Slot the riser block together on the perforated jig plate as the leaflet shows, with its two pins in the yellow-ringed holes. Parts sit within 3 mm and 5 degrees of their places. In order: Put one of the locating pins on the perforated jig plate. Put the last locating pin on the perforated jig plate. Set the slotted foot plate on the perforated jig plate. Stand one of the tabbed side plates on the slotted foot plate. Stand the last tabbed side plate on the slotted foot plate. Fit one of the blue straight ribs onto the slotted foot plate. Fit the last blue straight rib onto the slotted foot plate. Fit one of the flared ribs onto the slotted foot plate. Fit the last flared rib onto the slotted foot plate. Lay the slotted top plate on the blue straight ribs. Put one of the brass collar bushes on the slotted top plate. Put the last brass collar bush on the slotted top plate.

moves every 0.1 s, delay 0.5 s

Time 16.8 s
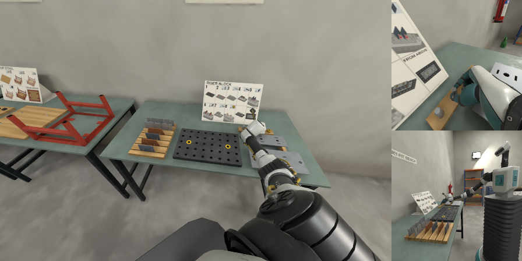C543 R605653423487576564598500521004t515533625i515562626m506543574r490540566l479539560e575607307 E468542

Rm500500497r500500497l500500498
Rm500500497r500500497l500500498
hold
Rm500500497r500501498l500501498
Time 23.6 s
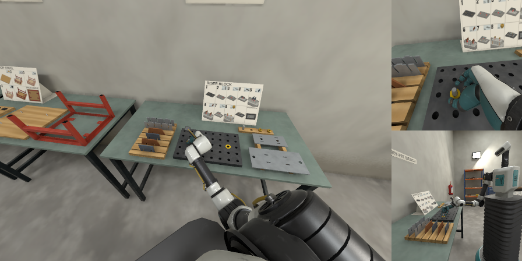C543 R494653391443576530547500588023t515521625i515573625m506544569r490541562l478540556e539633281 E468542

R513466504500503500500
R533469510500507500500
R551478516500510500500l501499501
R560488519500512500500
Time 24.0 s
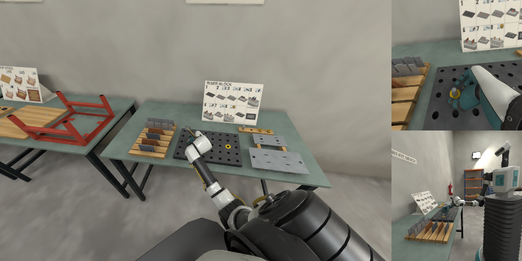C543 R494652391443576530547500588022t515521625i515573625m506543574r490541565l478540558e539633281 E468542

R563494520500513500500
R563496520500514500500
R561495520501514499500
R561495520501514499500
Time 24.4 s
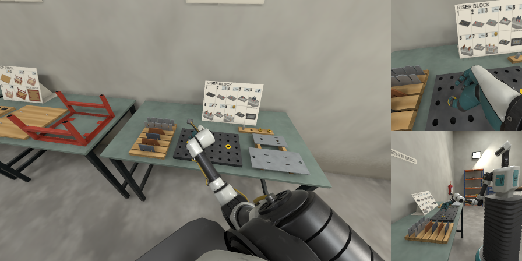C543 R500641393444576533551500586022t515521625i515573625m506544574r490540566l478540559e544631285 E468542

R562496520500514499500
R563496520500513500500
R563495521500513500500
R562495520500514500500
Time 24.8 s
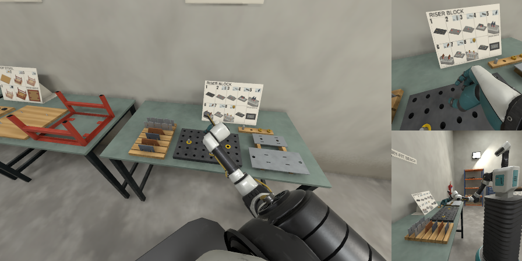C543 R525638402450576542565501576022t515521625i515573625m506544574r490540566l479539560e564625291 E468542

R562496520500514499500
R560498520500513499500
R555504519501512499500
R546515515501511500500
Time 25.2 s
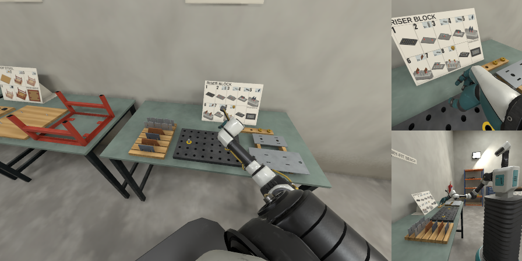C543 R550637411459576551578500563022t515521625i515573625m506544574r490540566l479539560e578615296 E468542

R530523509500507500500
R514524503500504500500
R503518500
hold
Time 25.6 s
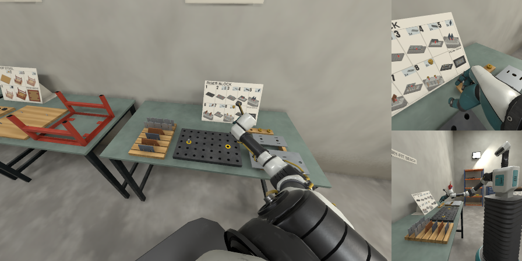C543 R576637420469576557588500547022t515521625i515573625m506544574r490540566l479539560e584607301 E468542

R499501498500500499500
R499498498
hold
R499499499t500507500i500495500
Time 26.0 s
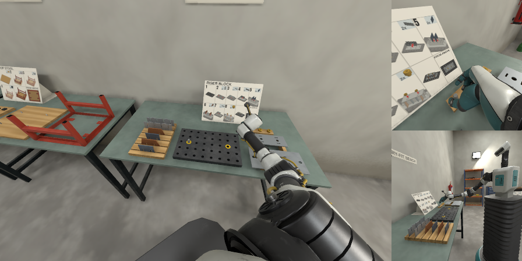C543 R590645425475576560593501538022t515521625i515573625m506544574r490540566l479539560e579607304 E468542

R499505499
R499511500t500507500i500495500
R499514500t500506500i500495500
R498512500t500506500i500495500
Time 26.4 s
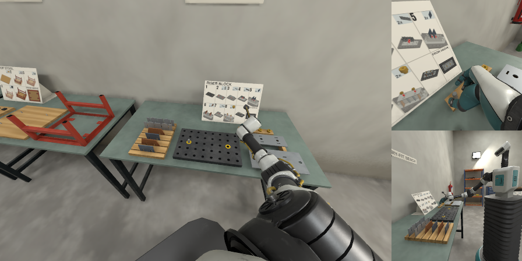C543 R590647425476576560593500537022t515521625i515573625m506544574r490540566l479539560e578608305 E468542

R499507498501500500500t500506500i500494500
Rt500506499i500494500
Rt500506499i501494500
Rt500504499i500497499
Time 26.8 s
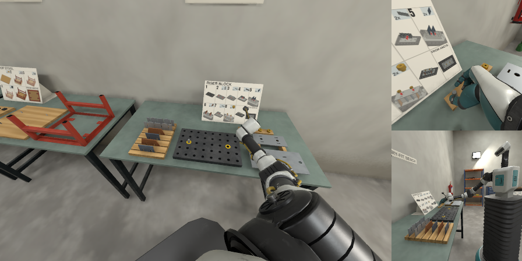C543 R590650425476576560593500537012t515528625i515568626m506544574r490540566l479539560e576609305 E468542

Rt501508497i501493497m500500498r500501499l500501498
Rt501512496i502489496m500500497r500500497l501500497
Rt501512496i502488496m500500497l501500497
Rm500500497r500500497l501500497
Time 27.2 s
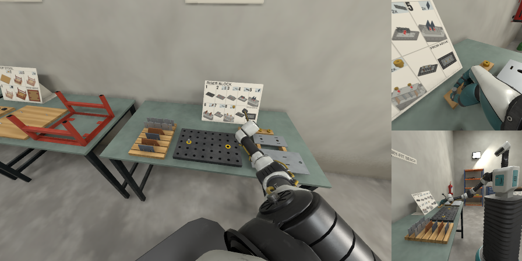C543 R590653425476576561593500538004t515534625i515562626m506544574r490540566l479539560e574610305 E468542

Rm500500497r500500497
Rm500500497r500500497l500500498
Rm500500497r500500497l500500498
hold
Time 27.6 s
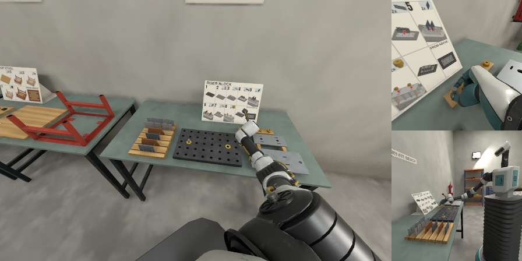C543 R590654425476576561593500537002t515535624i516561625m506544572r490540564l479539558e574610305 E468542

Rm500500497r500501497l500501498
R499492499
R499483499m500500497l500501498
R499470498m500500497r499501499
R498459495
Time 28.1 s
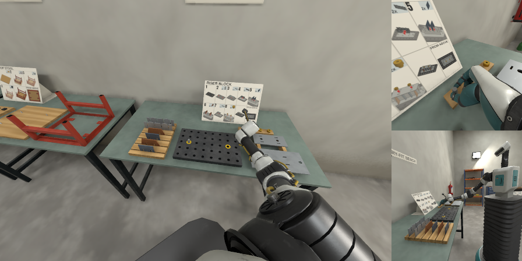C543 R590654425476576561593500537002t515535624i516561625m507544568r490540560l479539554e574610305 E468542

R489458485500501500500
R476469470m500501500r500502499l500501499
R465483458500502500500
R462493454500502500500
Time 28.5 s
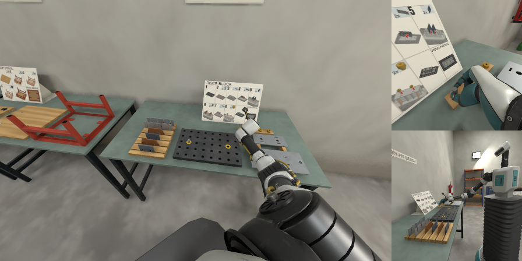C543 R590650425476576561593500537002t515535624i516561625m507544564r490541557l479540552e575609305 E468542

R461498453499503501500
R461499453499502501500
R460500452500502500500
R460500452500502500500
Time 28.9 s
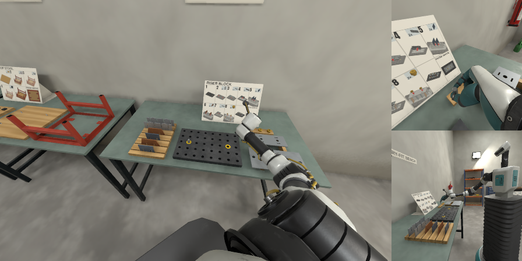C543 R584636417477576561593499536003t515536624i515561625m507545563r490542556l478541551e586605300 E468542

R464507458500503500500
R471518466
R481526478499501500500
R490526489
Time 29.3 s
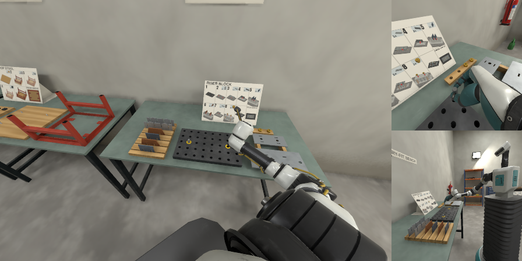C543 R569635399479576562595500533003t515536624i515561625m507545563r490543556l478542550e593606291 E468542

R497518497
R499509499
hold
hold
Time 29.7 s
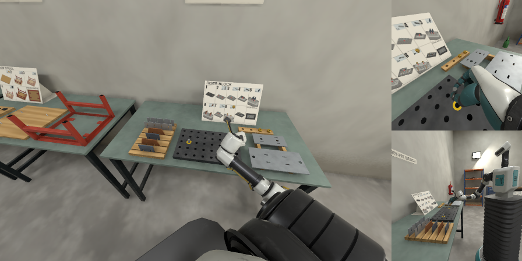C543 R556640383481576563596499530003t515536624i515561625m507545563r490543556l478542550e584619281 E468542

hold
hold
hold
R499499501
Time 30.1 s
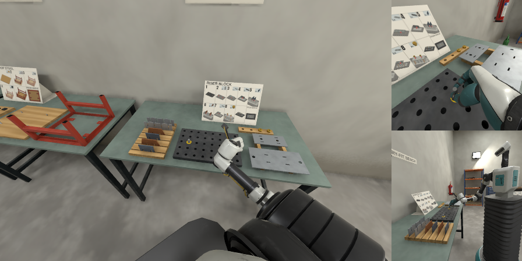C543 R555647382481576562596500530003t515536624i515561625m507545563r490543556l478542550e579624276 E468542

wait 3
R499499499
R499501500
R499504500
R499504500t503511496
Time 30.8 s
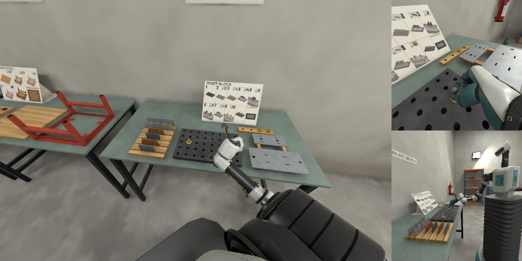C543 R555647382481576562596500530003t515536624i515561625m507545563r490543556l478542550e579624276 E468542

R499504499
R499504499
R499505499
R499505500t500511497
R499504500
R499504500
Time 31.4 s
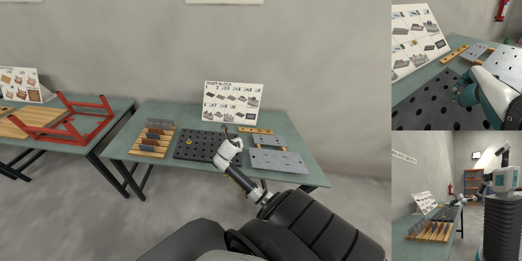C543 R555649383481576562596500530003t515536624i515561625m507545563r490543556l478542550e578624275 E468542

R499504499
R499504499
hold
hold
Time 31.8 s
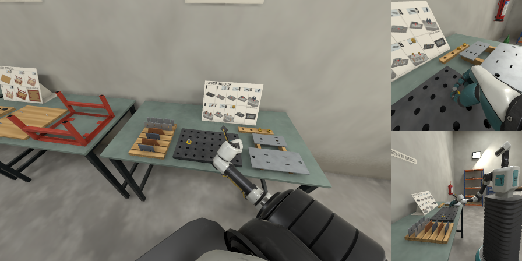C543 R555651382481576562596500530003t516536624i515561625m507545563r490543556l478542550e577625274 E468542

Rt501510497i502489497
Rt501504499i501495499
Rt500499500i500501500
Rt500497500i500502500
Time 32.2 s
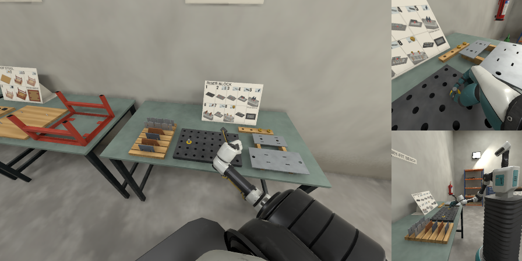C543 R555653382481576562596500530003t516535624i515561625m507545563r490543556l478542550e576626274 E468542

Rt500496500i500504500
Rt500491500i500508500m500500502r500499502l500499501
Ri499505500m500498507r500498506l501498505
Rt499495500i499502500m500500506r500499505l500499504
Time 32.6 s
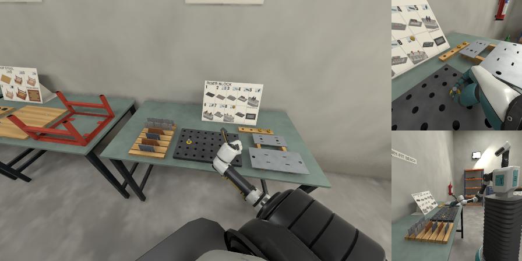C543 R555654382481576562596500530003t516535624i516562626m507545563r490543556l478542550e576626274 E468542

Rm500500506l501499506
R499496500m499500505r500500502
R499493500m499499504r500500502l501499504
R499485500m500500502r500500502l500500502
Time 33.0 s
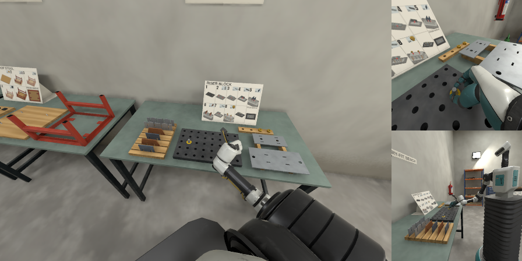C543 R555654382481576562596500530011t516530625i516567626m507545563r490543556l478541551e576626274 E468542

R499477499m500500501r500500502
R499469499m500500501
R499463500r500499501
R499465500r500499501
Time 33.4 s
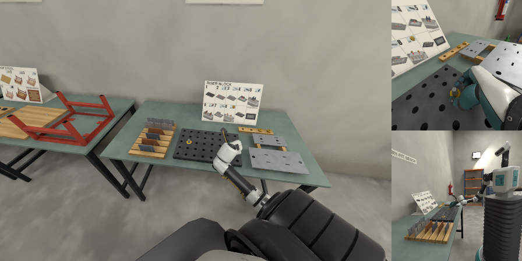C543 R555653382481576562596500530017t515525625i515569626m506544572r490541562l479539557e576626274 E468542

R499473500r500499501
R499484500
R499492500r500500501
hold
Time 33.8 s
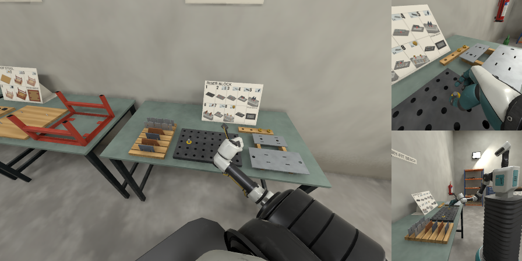C543 R555646382481576562596500530017t515525625i515569626m506544574r490541564l479539559e579623276 E468542

hold
B500501498
B501508487
B503518470
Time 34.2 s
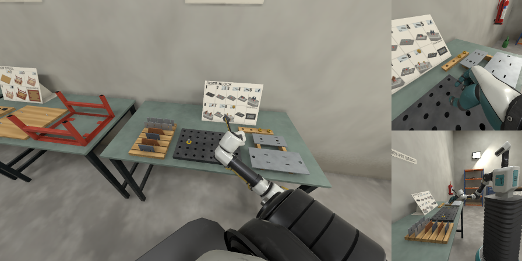C543 R555635382481576562596500530016t515525625i515569626m506543574r490540566l479539559e584619281 E468542

B505528452
B506535441
B507538436
B507535440
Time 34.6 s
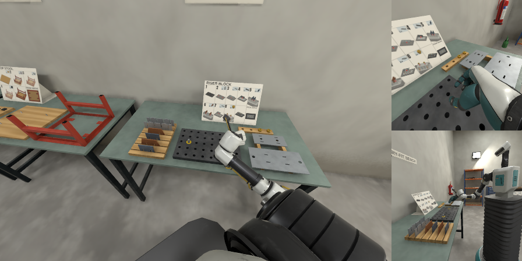C543 R555635382481576562596500530016t515525625i515569626m506543574r490540566l479539560e584619281 E468542

B505527452
B503517470
hold
hold
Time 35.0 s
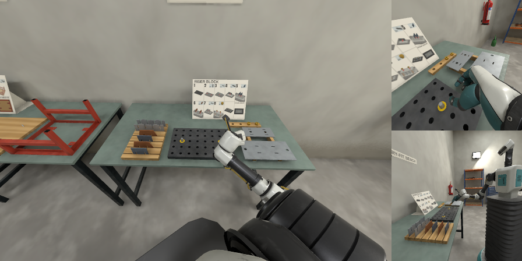C543 R554634382481576562596500530016t515525625i515569626m506543574r490540566l479539560e583619283 E468542

R500499500
hold
hold
hold
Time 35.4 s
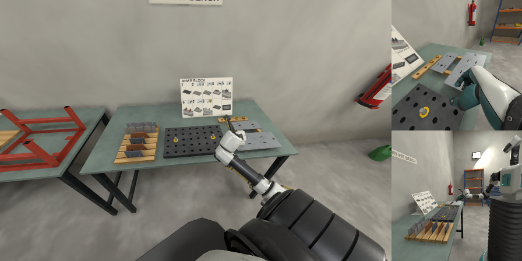C543 R556634383481576562596499530016t515525625i515569626m506543574r490540566l479539560e586618283 E468542

hold
hold
hold
hold
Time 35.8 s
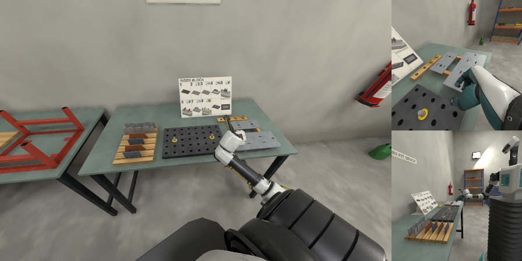C543 R555635382481576562596500530016t515525625i515569626m506543574r490540566l479539560e583619281 E468542

R501485499500500498500
R504474499499499495500
R512477498497497487500
R521491497495496480500
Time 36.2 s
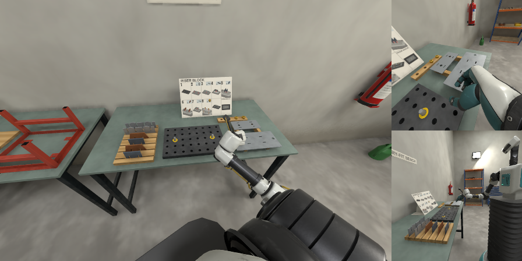C543 R555635382481576562596500530016t515525625i515569626m506543574r490540566l479539560e584619281 E468542

R528502496494495474500
R530505496494495472500
R529506495494494472500
R527505495493494472500
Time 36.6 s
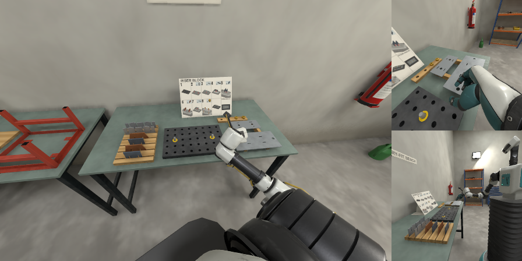C543 R556628382484577561595496531016t515525625i515569626m506543574r490540566l479539560e586616283 E468542

R526504494492495471500
R524503494491496472500
R524503493491496472500
R524502493491495472500
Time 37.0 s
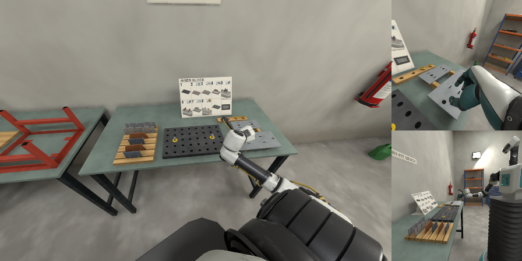C543 R569630381509583554586466538016t515525625i515569626m506543574r490540566l479539560e591612283 E468542

R522501493490496472500
R520499493490496473500
R518499492490497473500
R518498492489496472500
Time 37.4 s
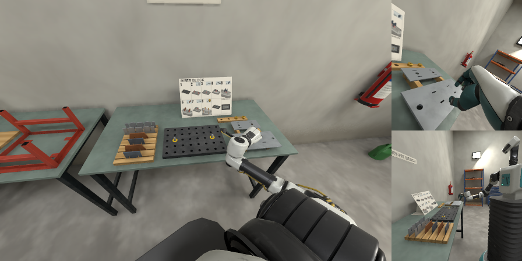C543 R581632378538580546564441550016t515525625i515569626m506543574r490540566l479539560e594610279 E468542

R517499493489497472500
R517498493489497472500
R515498492489498473500
R513497492489498473500
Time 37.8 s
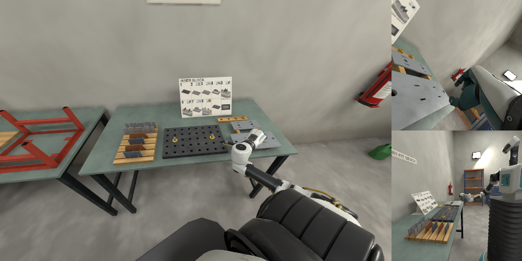C543 R591632375564566539535430562016t515525625i515569626m506543574r490540566l479539560e598608276 E468542

R511497493489498473500
R510497493489498473500
R510497492489498472500
R509497492489498473500
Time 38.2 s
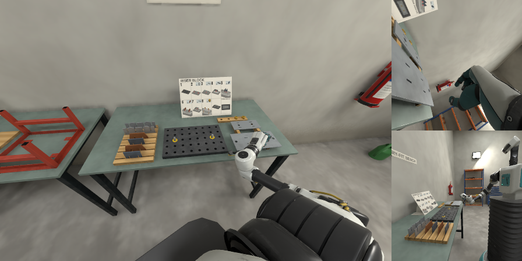C543 R599631372584543534505432573016t515525625i515569626m506543574r490540566l479539560e601606274 E468542

R508498493489498472500
R506498493490499472500
R505499492490499472500
R504499492490499473500
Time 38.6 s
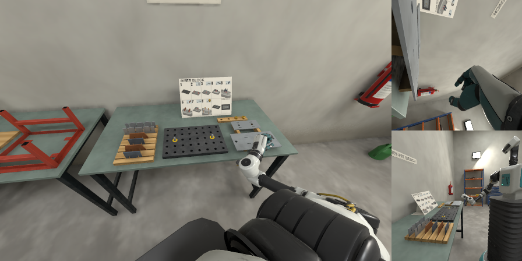C543 R604629369594514532480447583016t515525625i515569626m506543574r490540566l479539560e603603272 E468542

R504499493490499473500
R504499493490499472500
R503501492490499472500
R501503491491499472500
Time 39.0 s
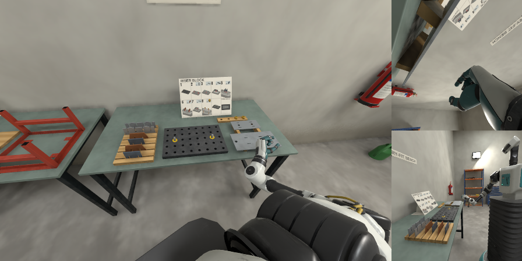C543 R607627366592481534462472588016t515525625i515569626m506543574r490540566l479539560e606600270 E468542

R500503491491498472500
R500503491491498471500
R500503491492498471500
R500505491492498472500
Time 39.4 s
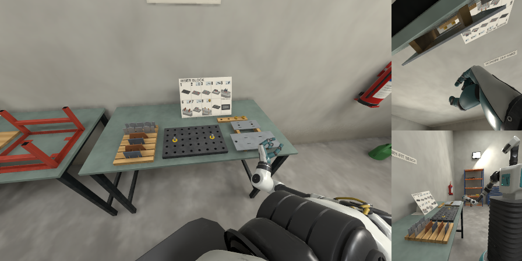C543 R609627363578453540455501589016t515525625i515569626m506543574r490540566l479539560e608597268 E468542

R500507490493498472500
R499508489493498472500
R499508488494497472500
R499508489494497473500
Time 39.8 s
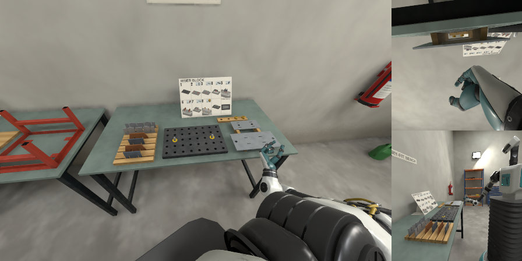C543 R609628360554431549459529586016t515525625i515569626m506543574r490540566l479539560e610593267 E468542

R500509491495497476500
R499510492497498480500
R499513494501499487500
R499516497504500493500
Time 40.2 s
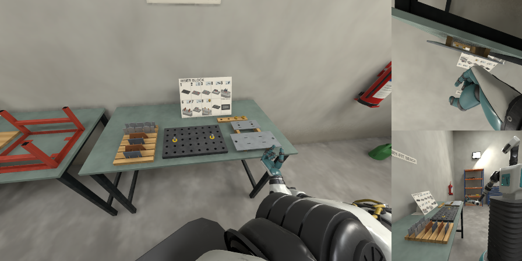C543 R608631356523421557473551581016t515525625i515569626m506543574r490540566l479539560e612591266 E468542

R498511499504500498500
R498504500
hold
hold
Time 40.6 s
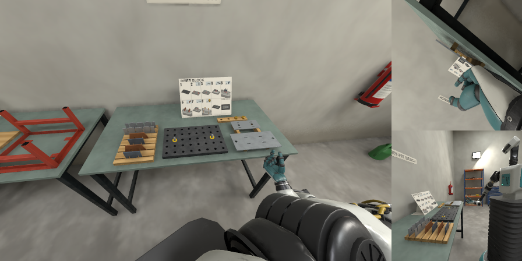C543 R607635352495422562488562578016t515525625i515569626m506543574r490540566l479539560e613589265 E468542

Rt501501500
Rt515506500i500511500m500500505r500500501
Rt539524492i499537496m498511532r499500517l500499506
Rt549543477i503557484m497554551r496527548l496508530
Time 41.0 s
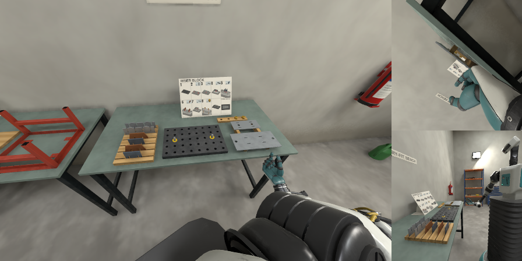C543 R607640351493419559490559580016t515525625i515569626m506543574r490540566l479539560e609597263 E468542

Rt534556462i510556474m497598526r493579545l487542543
Rt501557456i509532481m500594491r494597513l479576521
Rt490536471i508513490m502554476r496572482l483568496
Rt492516486i504507493l495536485
Rt493505497m501504496r500510490l501513490
R498499502t495502501r500504496l502507494
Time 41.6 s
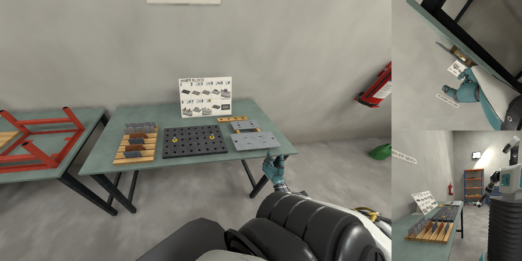C543 R607640352493419559490559580020t555547617i515607621m504558612r489542591l480539571e609596263 E468542

R497502510501500499500t496501501
R495504519502500499500
R494503527
R494500530
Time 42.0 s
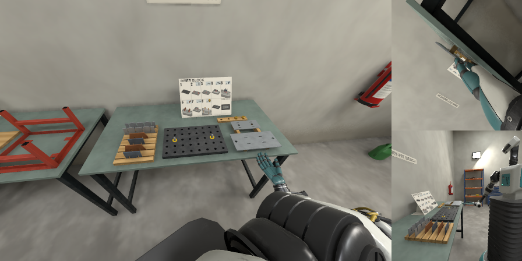C543 R607640352493419559490559580030t560602574i526641600m504653603r482641602l458616591e609596263 E468542

R495498532
R495498532
R495498531
R495498531
